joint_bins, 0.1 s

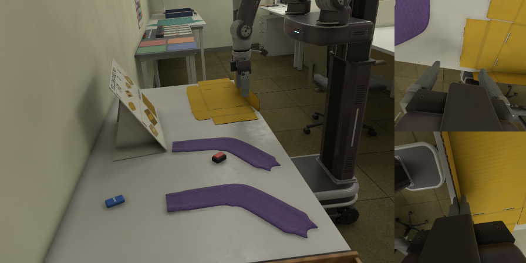R joints -23 63 5 111 39 -1 -109, 384 -55 47, 3 0 -100, 100 5 3, 6. L joints 16 40 23 94 0 23 -16, 441 300 141, -1 0 -100, -1 -100 0, 94. Torso joints 776. Base. Camera 673 1447 556, -3 -89 -45, -99 8 -8

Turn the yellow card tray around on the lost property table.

128 132 120 131 128 130 129 0 128 128 128 128 128 128 128 255 128 128 128 128
